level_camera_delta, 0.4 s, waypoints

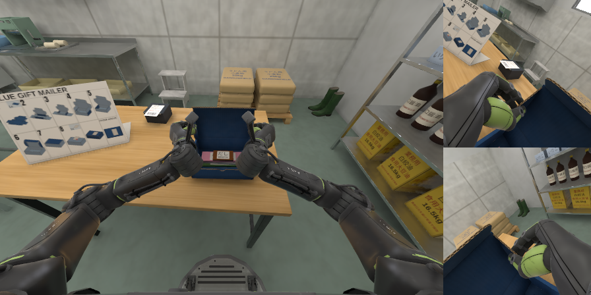R 118 345 442, -27 42 87, 94 -8 33, 0, tips 19 42 122, 20 56 124, 5 55 123, -12 51 119, -28 56 109. L -109 346 447, 36 41 84, 91 7 -42, 0, tips 19 -43 121, 22 -57 125, 4 -55 124, -12 -51 120, -28 -55 109. Base. Head 0 46. Camera 540, 0 72 70, 100 0 0

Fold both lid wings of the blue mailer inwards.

R496537469523500493500t503532481i500479491m500492496r500500500l500500500 L501535468524500504500t502470482i498524488m500506497r500500500l500499500 B500500500
